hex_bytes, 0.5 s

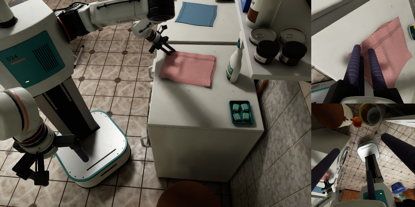R -292 577 226, -1 100 0, -44 0 -90, 116. L 46 909 1033, 68 74 5, 66 -57 -48, 25. Camera 1789, -4 81 58, 100 5 0

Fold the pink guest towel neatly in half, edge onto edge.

8027FB7FF80080080000088F82F81480773C7638CD
